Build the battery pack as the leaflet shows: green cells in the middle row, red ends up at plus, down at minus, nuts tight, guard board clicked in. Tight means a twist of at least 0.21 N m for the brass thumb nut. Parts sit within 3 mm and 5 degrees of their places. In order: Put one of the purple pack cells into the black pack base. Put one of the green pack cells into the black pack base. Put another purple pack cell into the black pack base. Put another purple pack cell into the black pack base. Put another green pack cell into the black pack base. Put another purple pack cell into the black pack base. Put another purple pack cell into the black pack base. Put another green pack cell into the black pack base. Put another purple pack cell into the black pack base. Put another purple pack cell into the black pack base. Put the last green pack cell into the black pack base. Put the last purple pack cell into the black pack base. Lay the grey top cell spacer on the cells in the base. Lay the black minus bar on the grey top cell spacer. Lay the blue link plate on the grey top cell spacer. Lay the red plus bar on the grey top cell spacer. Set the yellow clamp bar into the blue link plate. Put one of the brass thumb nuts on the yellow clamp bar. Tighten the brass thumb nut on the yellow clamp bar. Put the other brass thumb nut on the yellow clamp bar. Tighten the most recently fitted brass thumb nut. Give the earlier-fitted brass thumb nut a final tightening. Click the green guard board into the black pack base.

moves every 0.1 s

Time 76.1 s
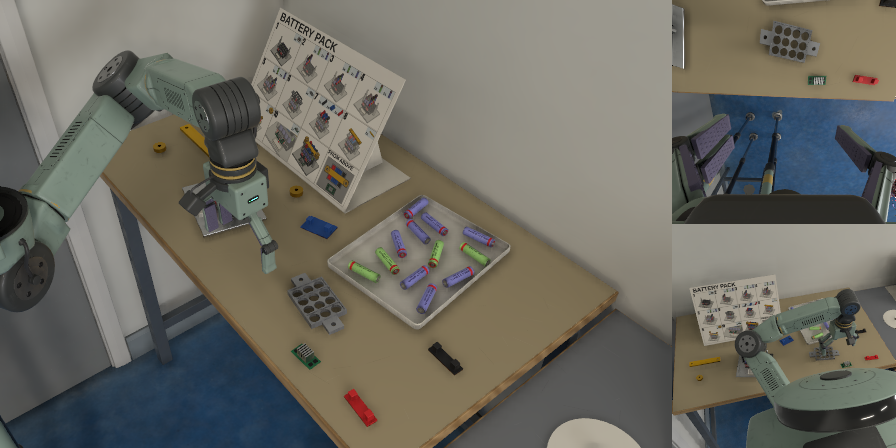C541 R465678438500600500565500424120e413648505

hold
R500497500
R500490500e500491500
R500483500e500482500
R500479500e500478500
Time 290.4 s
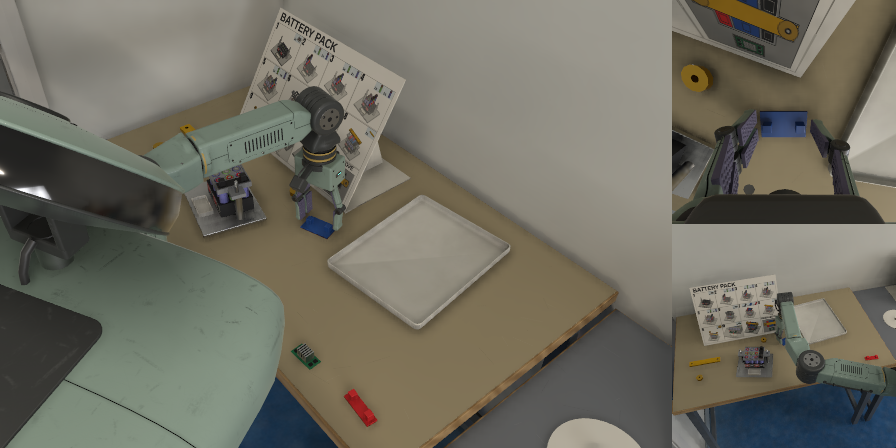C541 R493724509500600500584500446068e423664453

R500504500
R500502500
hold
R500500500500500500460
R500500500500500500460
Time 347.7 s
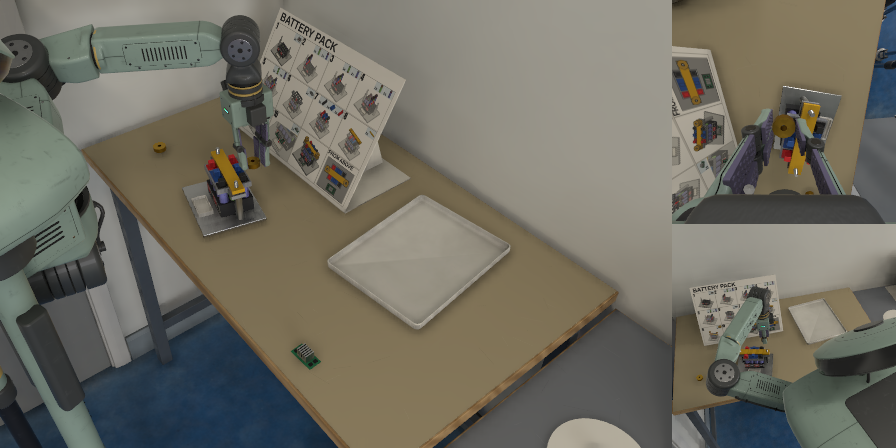C541 R458695519500600501427501432028e368640504

R482500486499454500500e481499492
R485501489499460501500e485493491
R488500491500470501500
R492502494500481500500
R496503497500490500500
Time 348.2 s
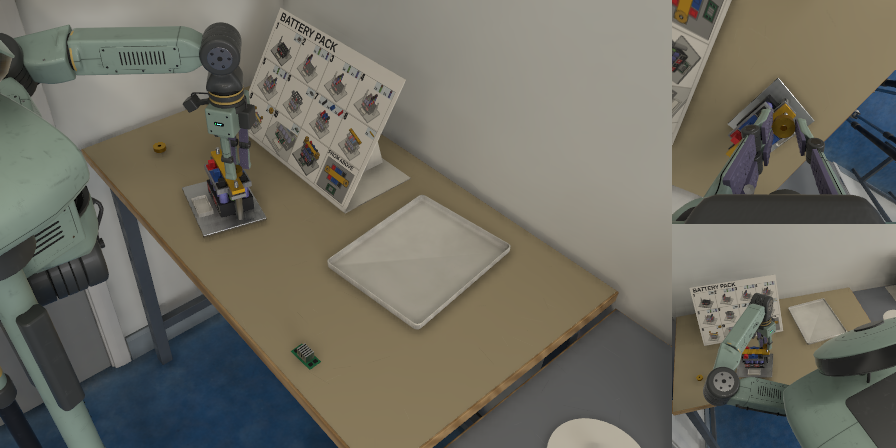C541 R452696514500600501473501404028e362637500

R499505499
R500506500
R500504500
hold
hold
R500501500
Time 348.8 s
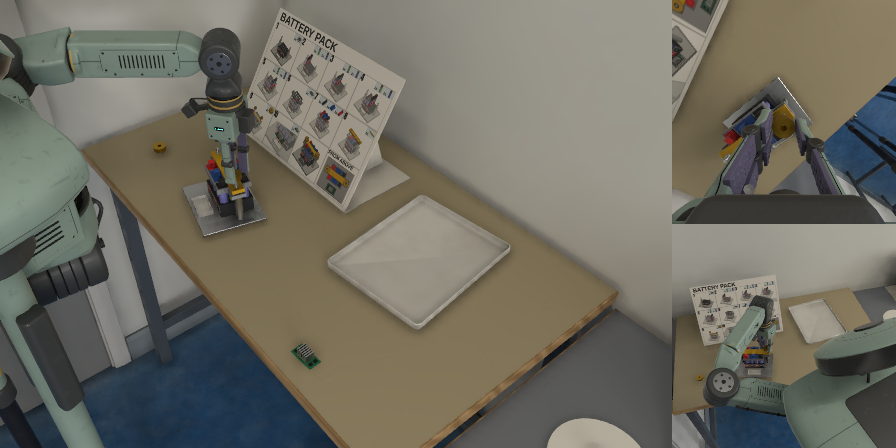C541 R451698514500600501476500403028e362637500

R501502500
R501504500
R500504500
R500505500499500499500
R500505501
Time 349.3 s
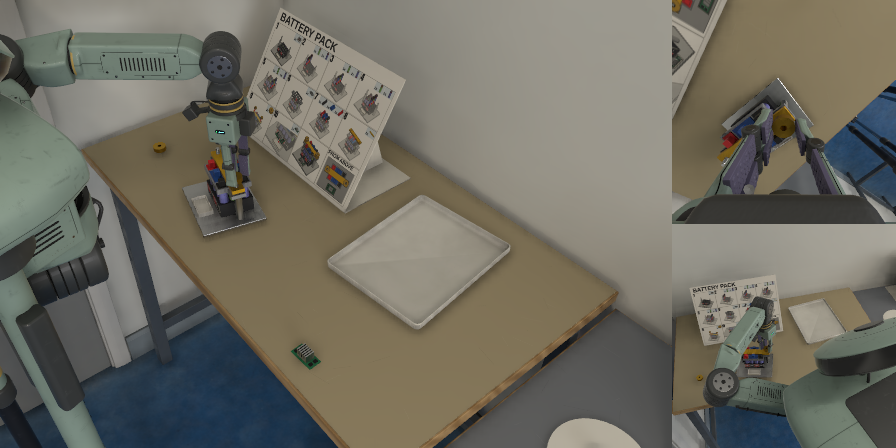C541 R452700514500600500476500403028e362638501

R500504501
R500502500
hold
hold
hold
R500501500
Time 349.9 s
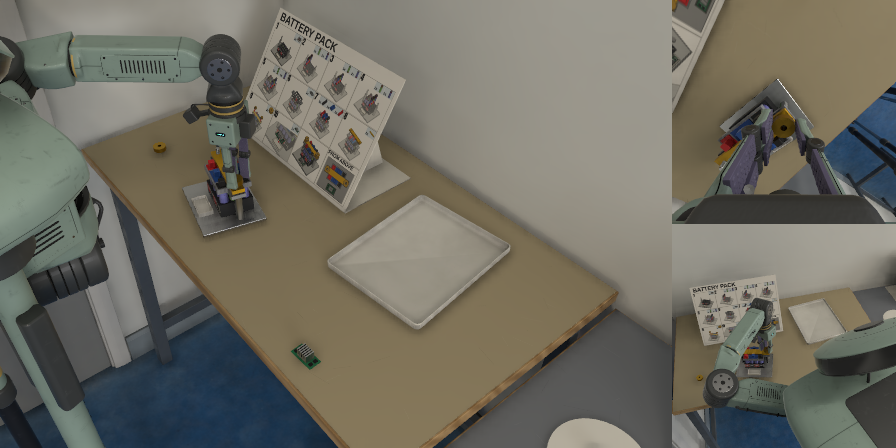C541 R452701514500600500476500403028e362639501

R500502500500502500500
R500501500500513500500
R500501500500527500500
R499501500501542500500
R499501501501553500500e500522508
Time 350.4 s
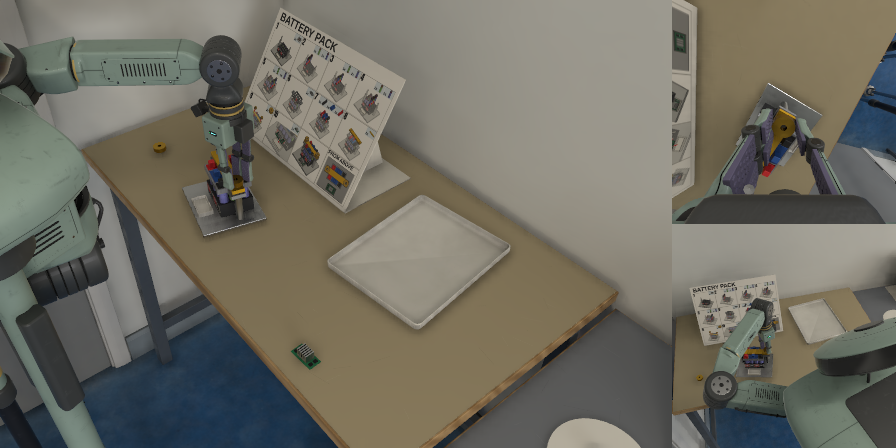C541 R452701514500600500434500425028e362643502

R499501501500558500500
R500501501500559500500
R499501501500560500500
R499501501500560500500
R500501501500559500500
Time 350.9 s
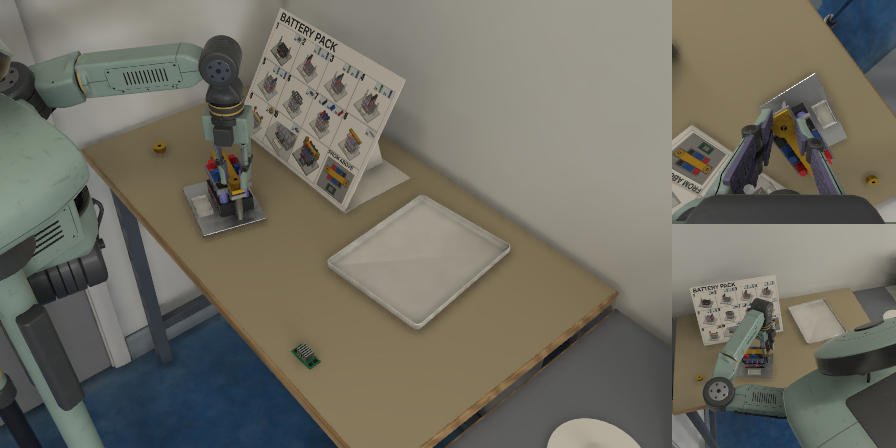C541 R452702514500600500406500535028e363655506

R500501501500559500500e501504501
R500501501500560500500
R500501501500559500500e499500500
R501501501500559499500e499496499
R501501501500559499500
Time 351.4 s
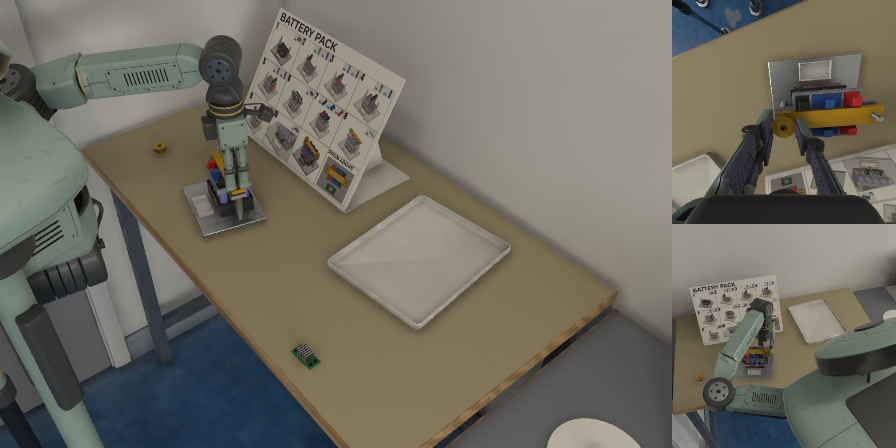C541 R451702514500600500477500597028e363654506

R501501501500559500500e500496499
R501501501500560500500
R501501501500559500500e502506502
R501501500500561500500e500499500
R501501500500559499500
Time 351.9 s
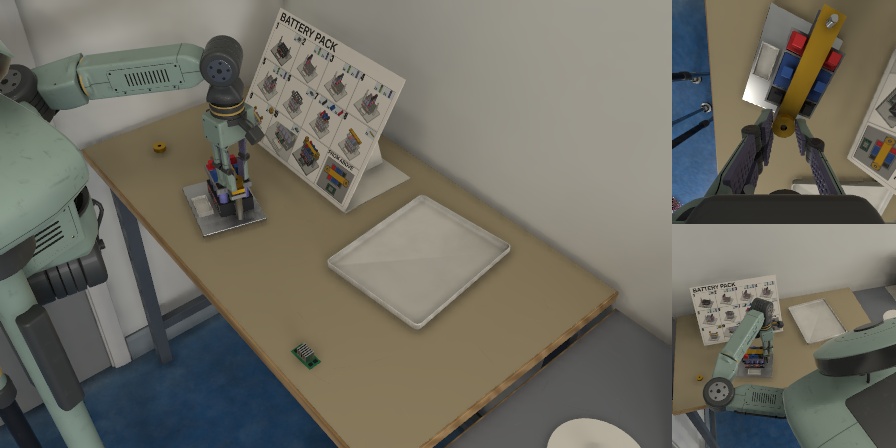C541 R452702514500600500576500564028e363655507

R501501500500560499500e499498499
R501501500500560500500e499496499
R501501500500559500500
R501501500500559500500e500500500
R500501500500559500500e499497499
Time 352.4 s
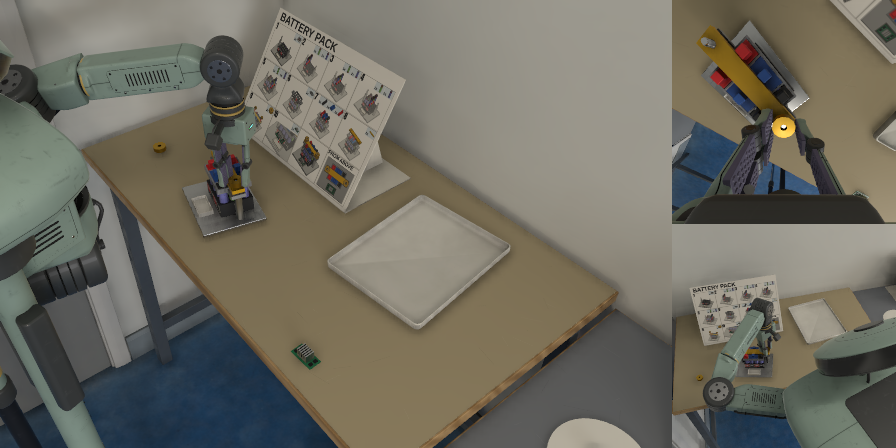C541 R452702514500600500592500461028e363655507

R500501500500560500500
R500501500500558500500
R500501500500549500500
R500501500500536500514
R500501500500521500510
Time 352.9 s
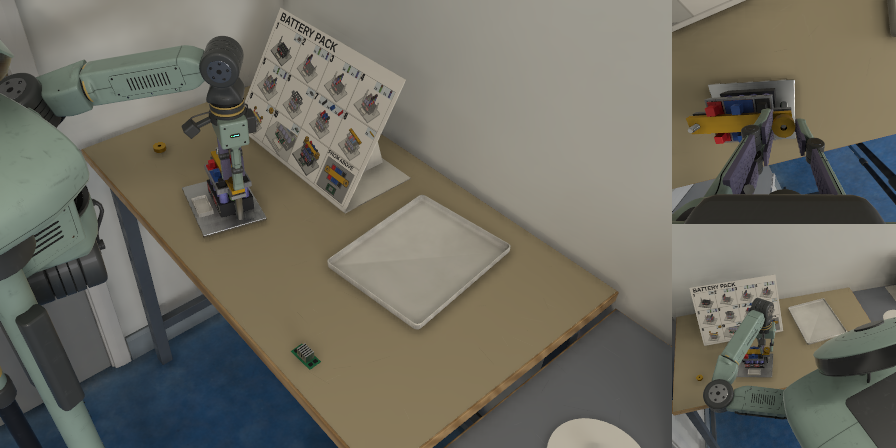C541 R452702514500600500531500405030e364660508

hold
hold
R500500500500497500500
R500500500500484500500
R500500500500469500500
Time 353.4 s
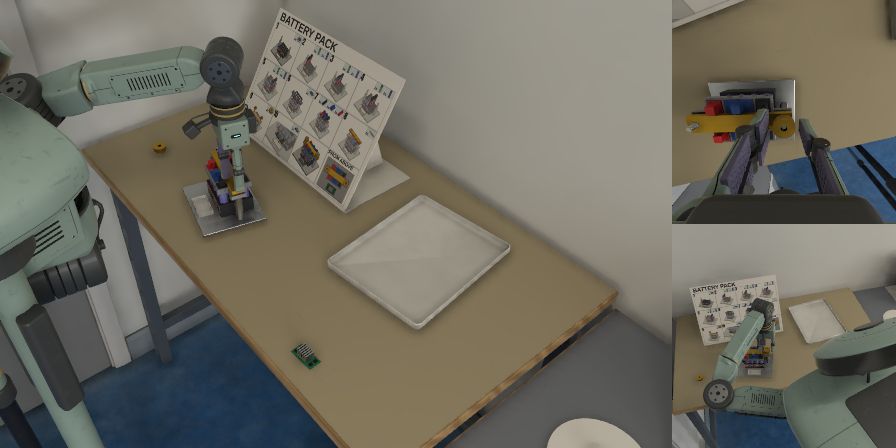C541 R452702514500600500542500409038e364660508

R500500500500455500500
R499501500500445500500
R500501500500442500500
R500500500500441500500e497480494
R500500500500441500500
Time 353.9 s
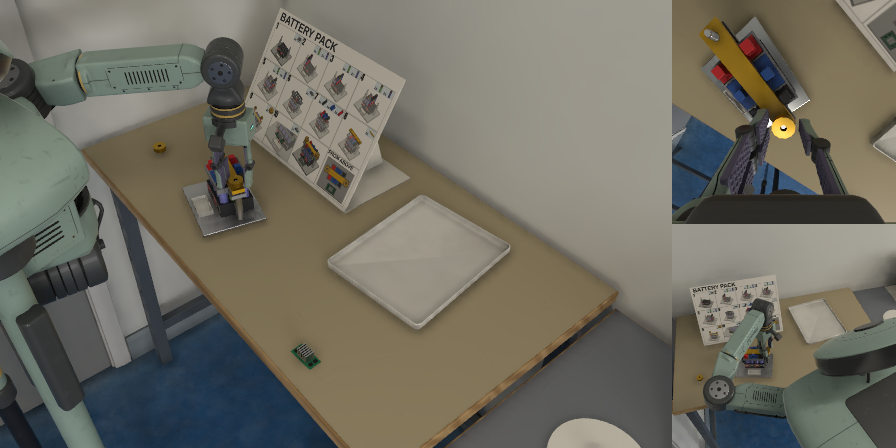C541 R452702514499600500599501489038e363652506

R500500501500442500500
R500500501500440499500
R500500501500441499500
R499500500500440500500e499487495
R500500500500441500500e500495498
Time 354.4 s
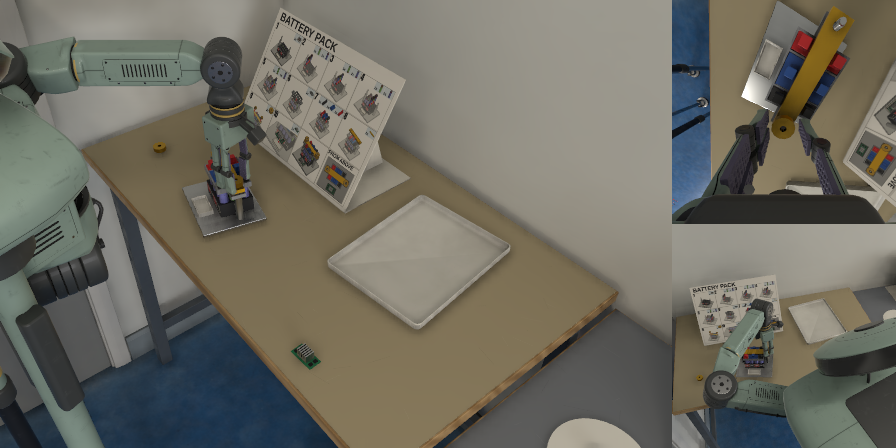C541 R452702514500600500555500583038e362642502

R500500500500441500500e500500500
R500500500500441500500e500502501
R500500500500441500500e500497499
R499500499500441500500e499502500
R499500499500440500500e499499499
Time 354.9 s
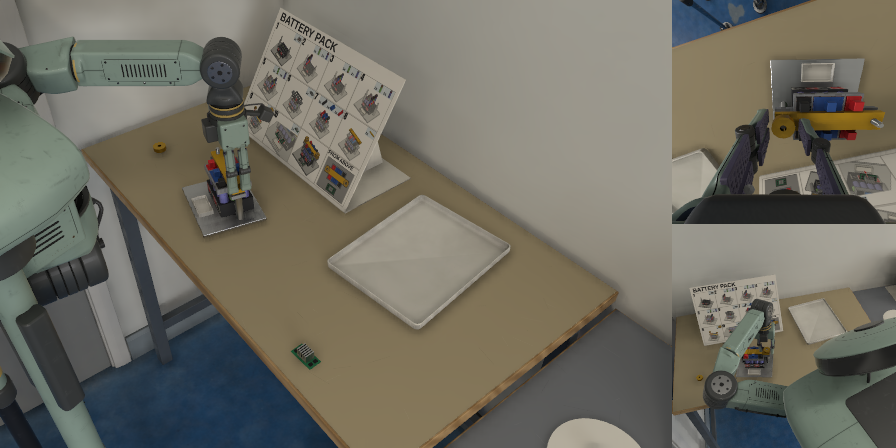C541 R451702514500600500451500587038e362642502

R500500500500440500500e500503501
R500500500500441500500
R500500500500441500500e500501500
R500499499500441500500e500500500
R500500499500440500500e500505502
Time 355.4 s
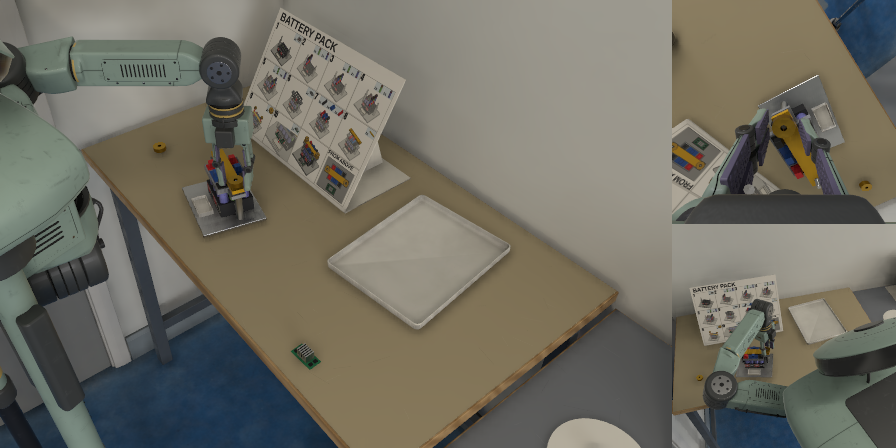C541 R452702514500600500400500495038e362642502

R500500500500441500500e501499500
R501500500500442500500e501504502
R500500500500441500500e501499500
R500500500499441500500
R500500500500450500500
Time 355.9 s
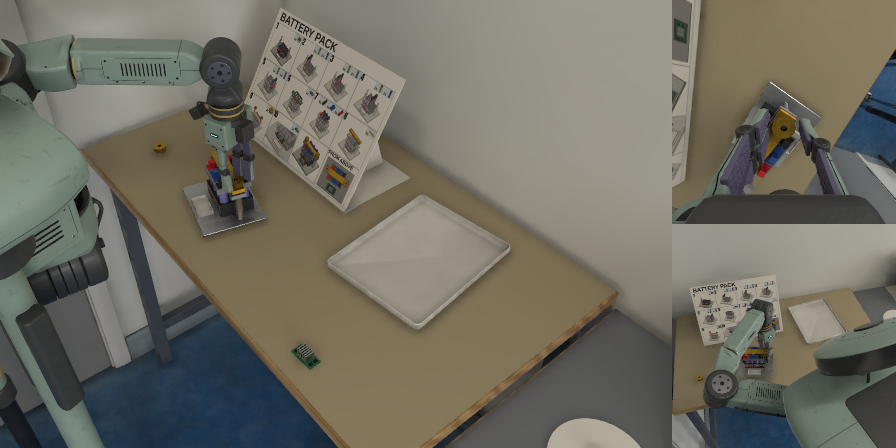C541 R452702514500600500457500410038e362641502

R500500500500460500500
R500500500500477500500
hold
hold
hold
R500500500500500500462
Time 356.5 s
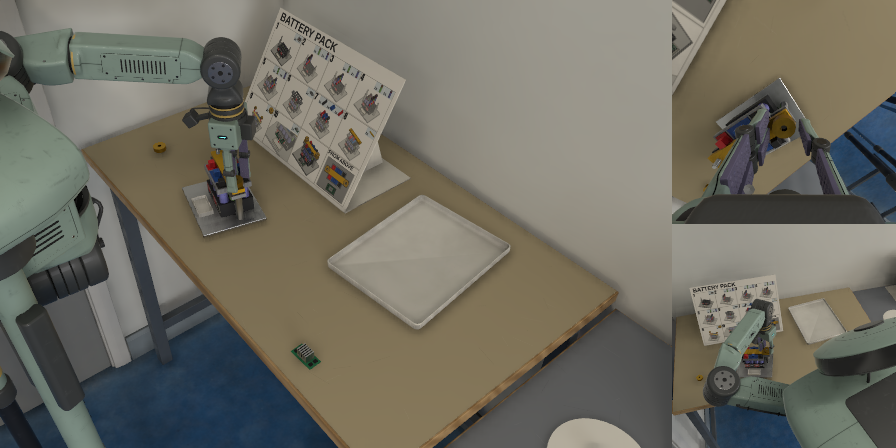C541 R452702514500600500484500401038e362636500

hold
hold
hold
hold
hold
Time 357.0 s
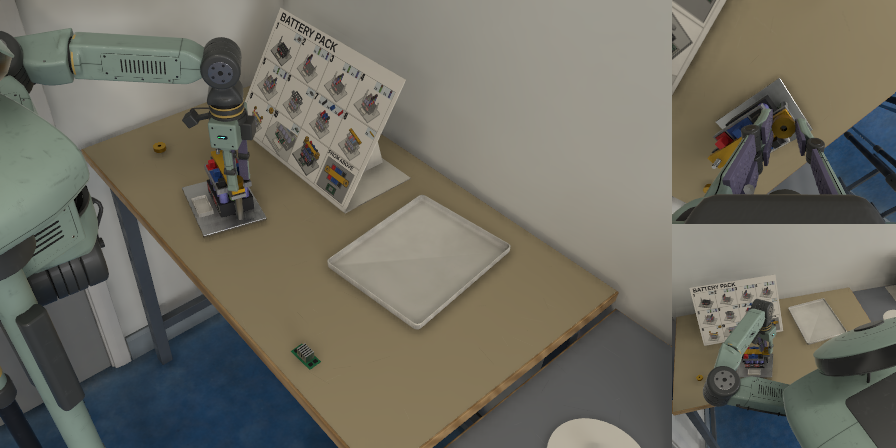C541 R452702514500600500484500401028e363636500

R500500500500509500500
R500500500500523500500e499512505
R500500500500538500500
R500500501500550500500
R500500501500557500500
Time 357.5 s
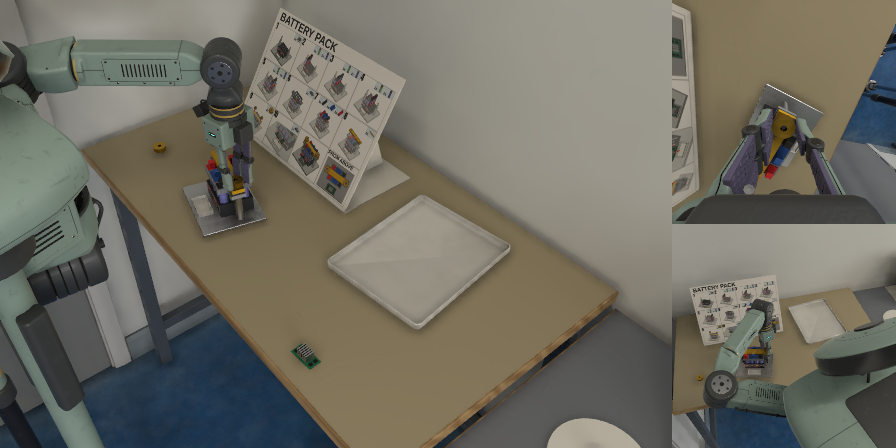C541 R452702514500600500430500429028e362642502

R499500501500559500500
R499500501500561500500e500523507
R500500501500560500500
R500500501500559500500
R500500502500558500500
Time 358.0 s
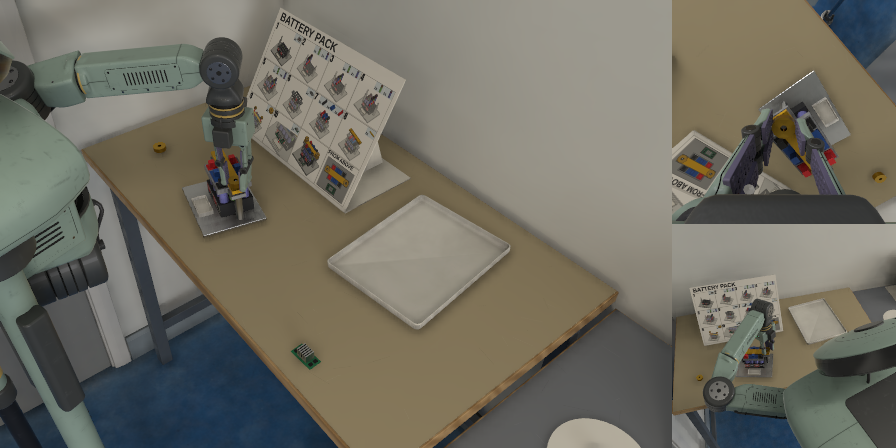C541 R452702514500600500405500530028e362653506

R500500502500560500500e501509503
R500500502500561500500e501502501
R500500501500560500500
R500500501500560500500e500500500
R501500501500559499500e499497499
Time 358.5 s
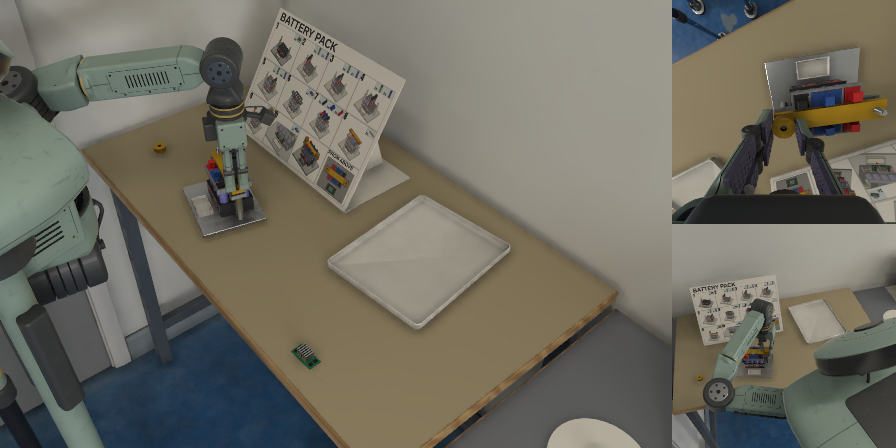C541 R452703514500600500485500599028e363656507

R501500501500559499500
R501500501500559500500e500499500
R501500501500559500500e500495499
R501500501500560500500
R501500501500560500500e501498500
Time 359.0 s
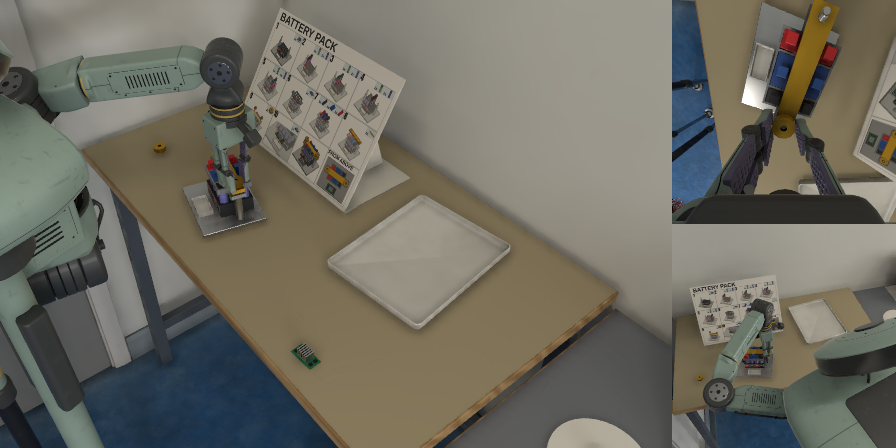C541 R452703514500600500581500559028e363656507

R501500500500559500500
R501500500500560500500e500499500
R501500500500560500500e499496499
R501500500500560500500
R501500500500560500500e500499500
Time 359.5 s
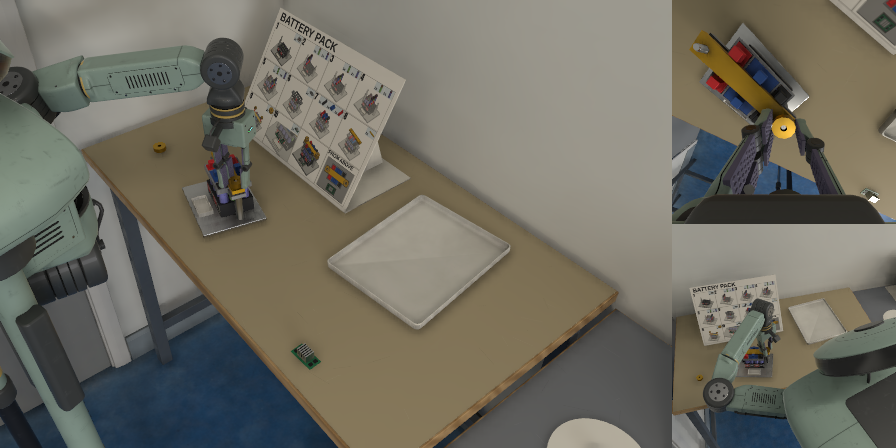C541 R452703514500600500589500454028e363656507

R501500500500560500500e499496499
R500500500500554500500
R500500500500547500500
R500500500500532500515
R500500500500514500510
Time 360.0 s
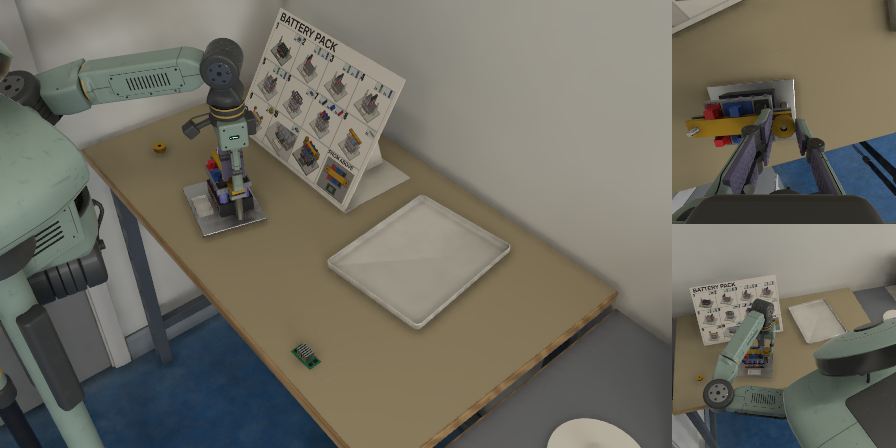C541 R452703514500600500529500404030e363658507

hold
hold
hold
hold
R500500500500492500500
R500500500500477500500
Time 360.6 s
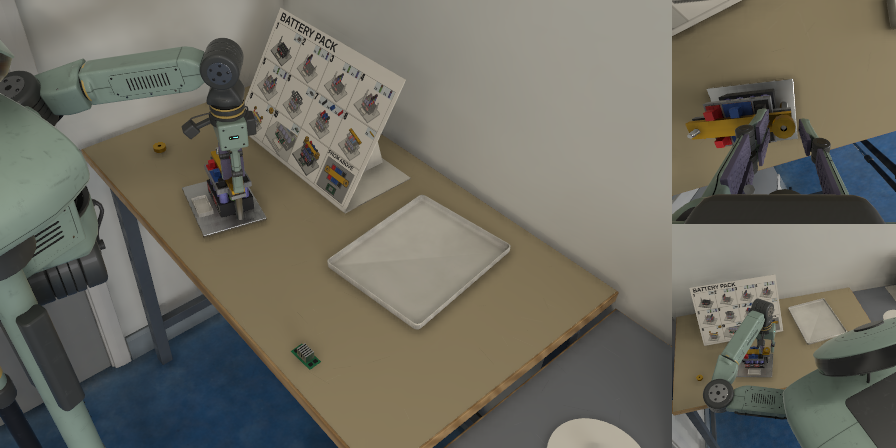C541 R452703514500600500533500406038e363658507

R500500500500462500500e497485496
R500499500500449500500
R500499500500442500500
R501500500500440500500
R500500501500441500500
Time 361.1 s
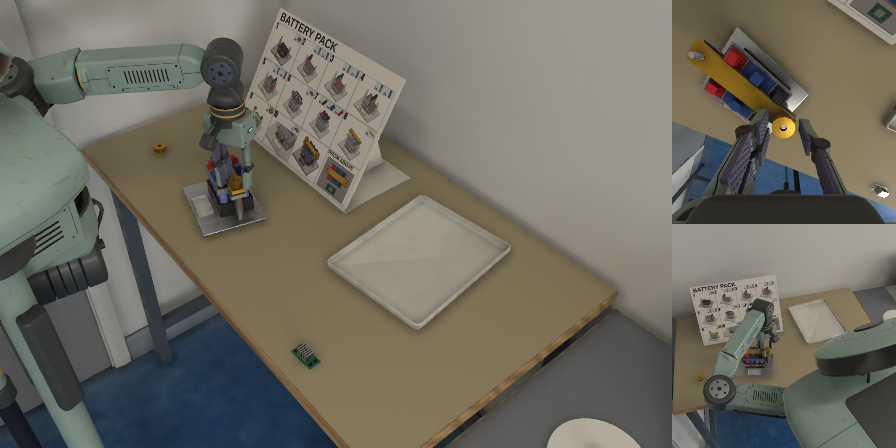C541 R452703514499600500595501468038e363649505

R500499501500441500500
R500499501500440499500
R500499500500440500500e499490496
R499500500500441500500e499496498
R500500500500440500500e499498499
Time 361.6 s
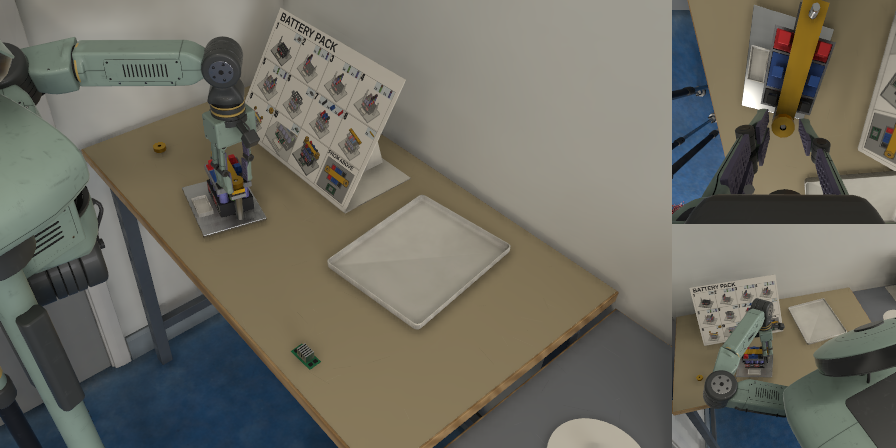C541 R452702514500600500572500570038e362643503

R500500500500440500500e499500500
R500500500500440500500e500501500
R500500500500440500500e499502500
R499500500500441500500e499497498
R499500500500441500500e499501500
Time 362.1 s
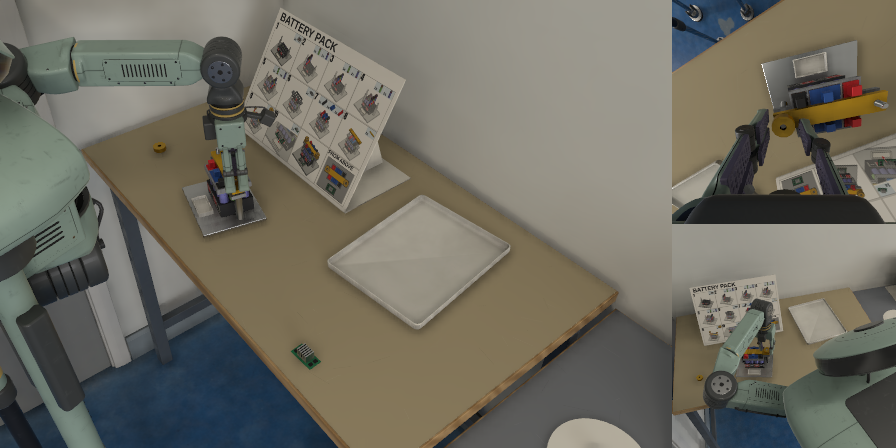C541 R452702514500600500470501595038e362642502

R499500500500441500500e501500500
R500500500500441500500e500503501
R500500499500440500500e500497499
R500500499500442500500e500501500
R500500499500440501500e499497499
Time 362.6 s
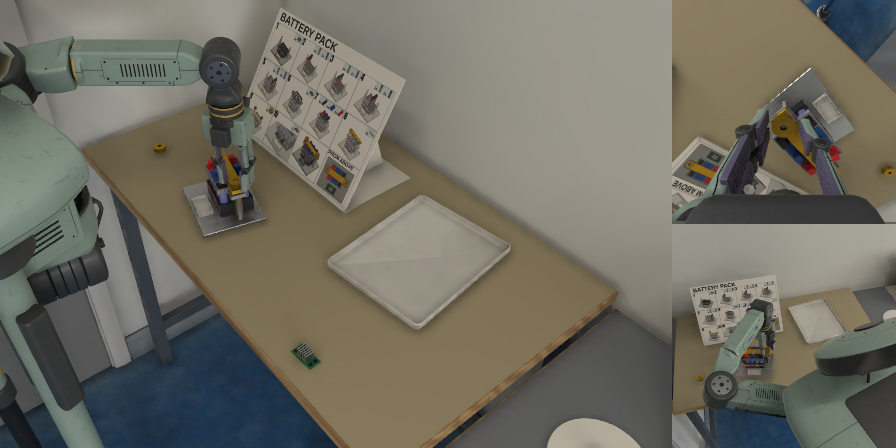C541 R451702514500600500402500517038e362642502

R500500500500440500500e500503501
R500499500500441500500e500500500
R500500500500441500500e500500500
R500500500500441500500e501499500
R501500499500445500500
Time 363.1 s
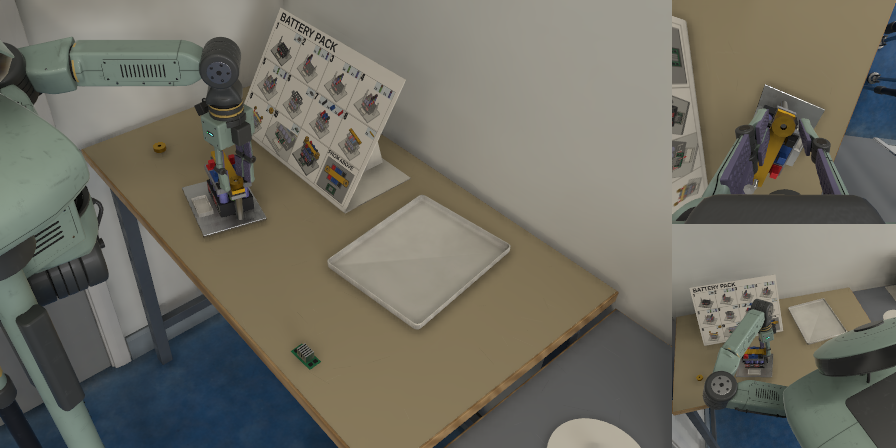C541 R451702514500600500439500420038e362642502

R501500500500453500500
R500500500500468500500
R500500500500486500500
hold
R500500500
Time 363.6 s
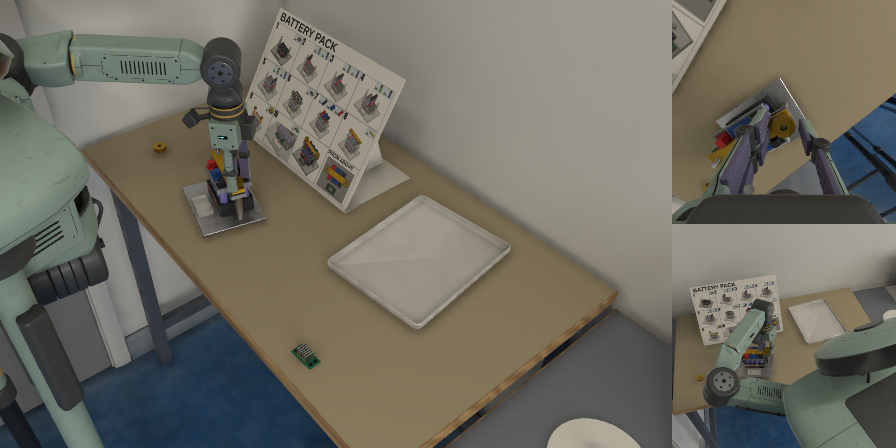C541 R452702514500600500484500401038e362637500

hold
R500500500500500500462
R500500500
hold
hold
hold
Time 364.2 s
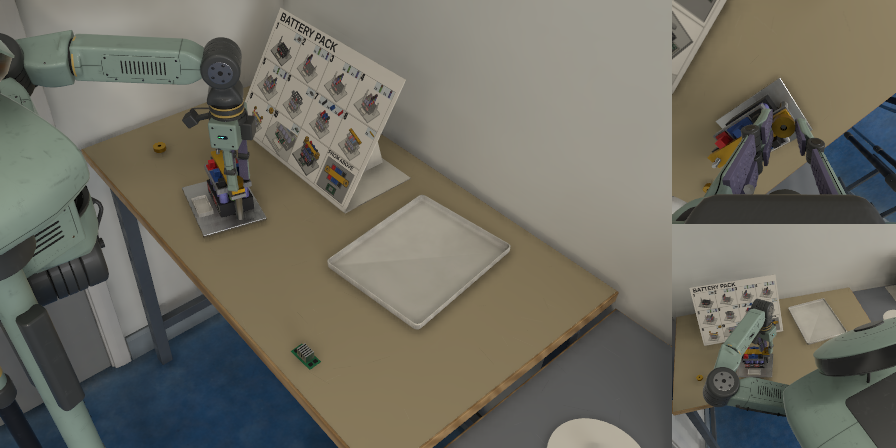C541 R452702514500600500484500401028e362637500

hold
R500500500500509500500
R500500500500524500500e499513505
R500500500500539500500
R500500501500551500500
